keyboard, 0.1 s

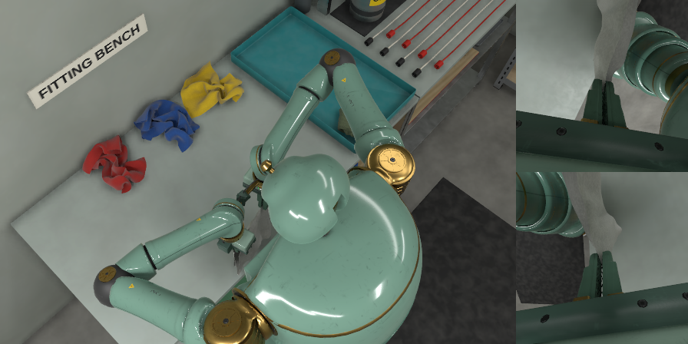R 24 1359 670, -3 100 -9, -86 3 50, 4. L -51 1360 543, 7 100 6, 86 -3 -51, 3. Base. Camera 2330, 1 87 49, 100 -1 0

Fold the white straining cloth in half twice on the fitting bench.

R> d10 f2 s8 e3 L> d3 f2 s5 e2 l1 z3
